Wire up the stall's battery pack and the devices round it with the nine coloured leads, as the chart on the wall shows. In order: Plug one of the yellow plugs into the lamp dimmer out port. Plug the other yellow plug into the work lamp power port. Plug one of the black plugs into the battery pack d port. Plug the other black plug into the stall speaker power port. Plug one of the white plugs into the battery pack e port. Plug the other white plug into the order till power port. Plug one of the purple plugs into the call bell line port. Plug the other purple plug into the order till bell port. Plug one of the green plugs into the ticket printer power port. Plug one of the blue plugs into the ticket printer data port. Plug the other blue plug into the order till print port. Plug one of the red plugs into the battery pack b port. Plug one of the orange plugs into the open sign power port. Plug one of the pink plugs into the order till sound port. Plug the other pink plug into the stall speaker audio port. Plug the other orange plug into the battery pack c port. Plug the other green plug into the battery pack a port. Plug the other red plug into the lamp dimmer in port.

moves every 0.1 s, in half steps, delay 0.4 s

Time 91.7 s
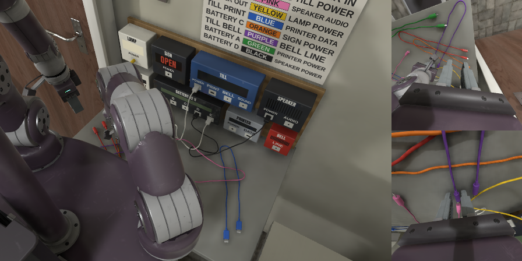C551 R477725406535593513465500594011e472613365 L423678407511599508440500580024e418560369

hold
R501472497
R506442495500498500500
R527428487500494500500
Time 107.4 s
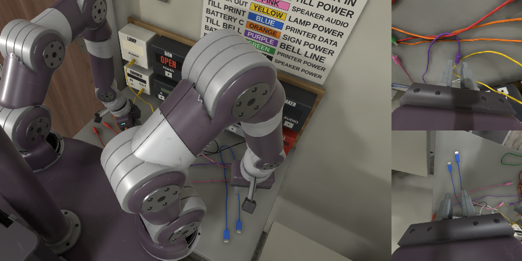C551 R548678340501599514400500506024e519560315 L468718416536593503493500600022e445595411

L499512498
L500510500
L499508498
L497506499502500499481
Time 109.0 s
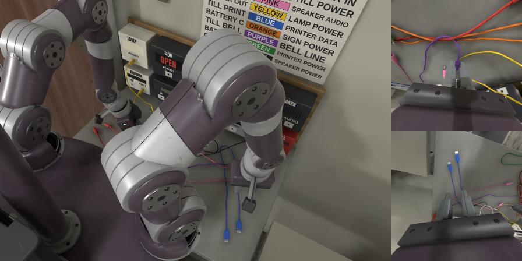C551 R548678340501599514400500506024e519560315 L470714416537593504489500599011e446591409

L586430488499462498500
L589436489500460500500
L590442488500460500500
L592448487499460498500
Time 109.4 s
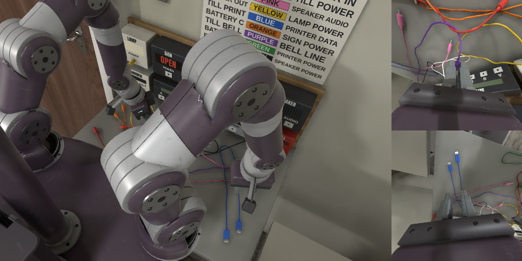C551 R548678340501599514400500506024e519560315 L485696415535593512467499595011e454575394

L597454485499458498500
L602464480500456500500
L604474484500456500500
L602488493499460498500
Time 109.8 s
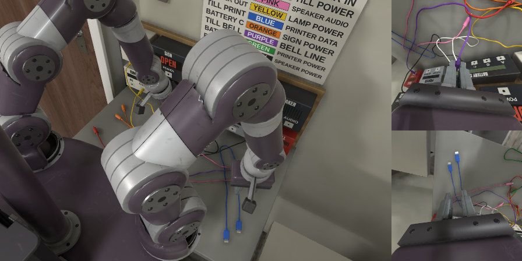C551 R548678340501599514400500506024e519560315 L505683413529593522440500580011e461569380

L593500507499466498500
L571508525501480497500
L545512536501492497500
L522510529
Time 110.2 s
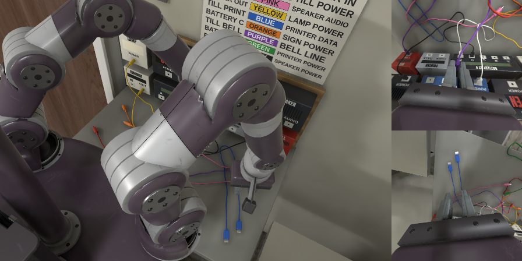C551 R548678340501599514400500506024e519560315 L528678410519594530417499556011e472575373

L507506519
L501502511
L500500504
hold
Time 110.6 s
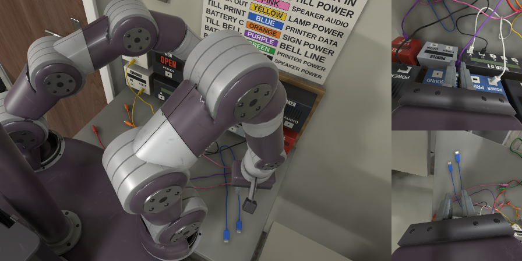C551 R548678340501599514400500506024e519560314 L540680415516594531412500547011e479584375

hold
hold
L498498501
hold
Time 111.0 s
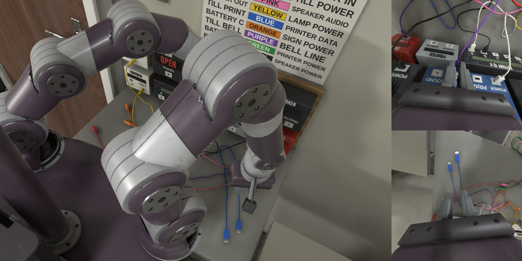C551 R548678340501599514400500506024e519560314 L541681417517593531412500548011e480586376

L497498499
hold
hold
hold
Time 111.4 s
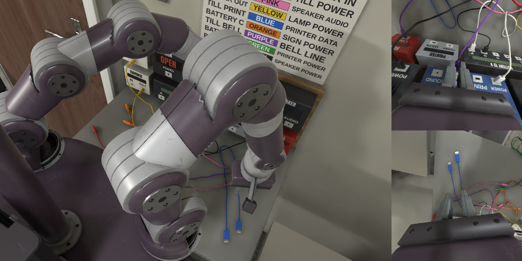C551 R548678340501599514400500506024e519560314 L541681417517593531412500548011e480586376

hold
L496498500
hold
hold
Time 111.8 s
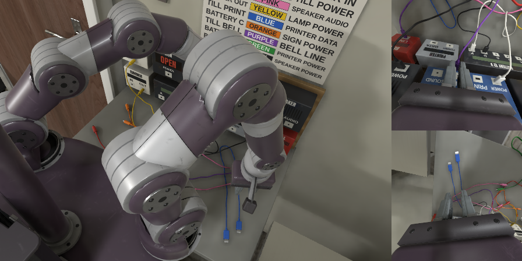C551 R548678340501599514400500506024e519560315 L541681417517593531412500548011e480586376

hold
hold
hold
hold
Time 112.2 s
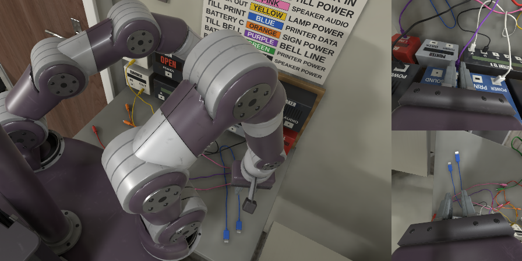C551 R548678340501599514400500506024e519560315 L541681417517593531412500548011e480586376

hold
hold
hold
L496496500
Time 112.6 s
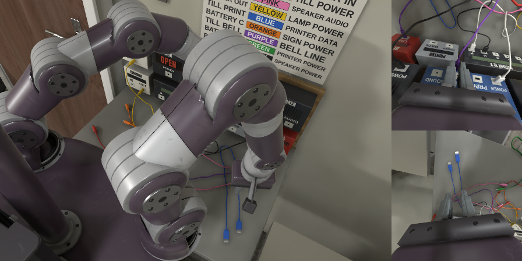C551 R548678340501599514400500506024e519560315 L541681417517593531412500548011e480586376

L493496504
L490496507
L491494509502498499500
L491494509
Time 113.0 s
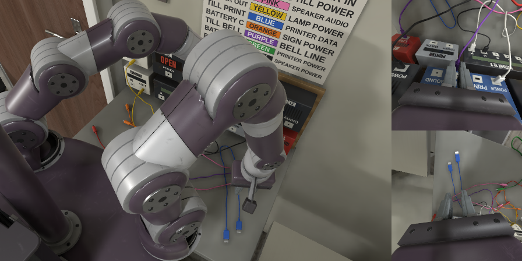C551 R548678340501599514400500506024e519560315 L541681417517593531412500548011e480586376

L493494508
L498496510
L501496511
L503498510
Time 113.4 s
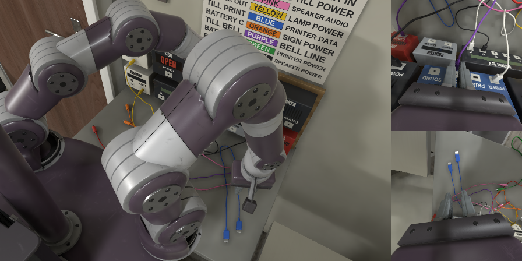C551 R548678340501599514400500506024e519560315 L539680419517593532412500547011e479585377

L502498508
L503498510
L501498511
L502498513
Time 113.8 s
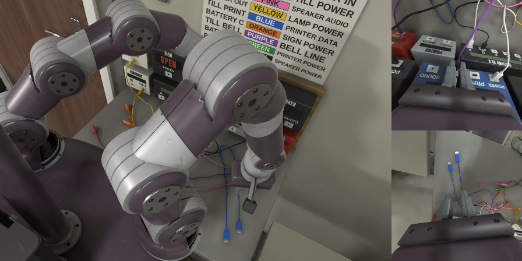C551 R548678340501599514400500506024e519560315 L540680421517593532412500547011e479586378

L505498513
L505498515
L506498517
L505498515
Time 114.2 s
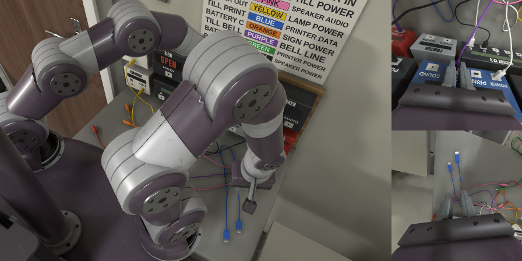C551 R548678340501599514400500506024e519560314 L541680423517593532412500547011e480587379

hold
L502498508
L500498504
L498498501
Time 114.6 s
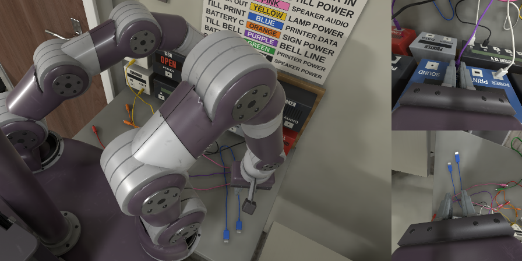C551 R548678340501599514400500506024e519560314 L541680424516594531412500547011e480588380

L496496497
L496496496
hold
hold
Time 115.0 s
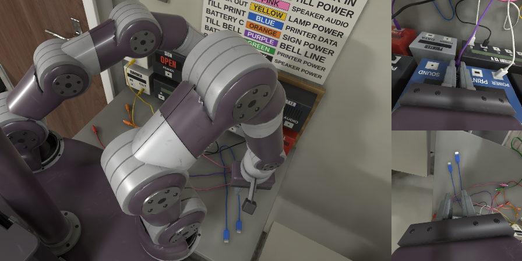C551 R548678340501599514400500506024e519560315 L541680424517593532412500547011e480588380

L496496497500500500514
L496496497500500500511
L496496496
L489484488
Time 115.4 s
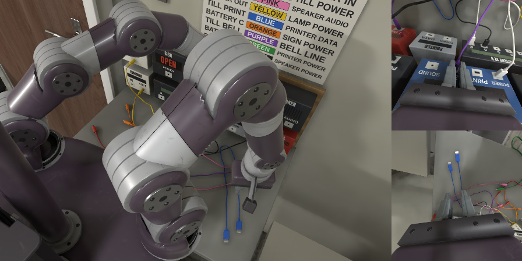C551 R548678340501599514400500506024e519560314 L541680424517593532412500547011e480587379

L482468473
L470464450500502500500
L458474429500506500500
L446502429498520501500
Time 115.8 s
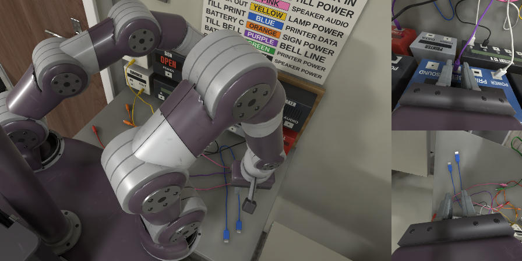C551 R548678340501599514400500506024e519560314 L540679423517593532412500547025e479586379

L437534438497536504500
L432554445496546504500
L429560448495550503495
L433560451496552502500
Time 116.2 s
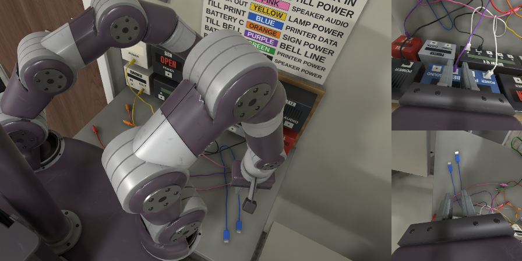C551 R548678340500599514400500506024e519560314 L533674410520593531415500553022e473575372

L432560449497552504500
L431560447497550504500
L431560447497550504500
L428562447497550504500
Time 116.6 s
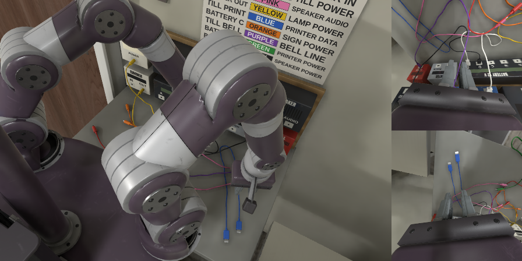C551 R548678340500599514400500506024e519560315 L519687398527594521440500580017e468574371

L426562446497550504500
L434564453499546503500
Re501500502 L445564463499538503500e478554496
L464558473499524503500
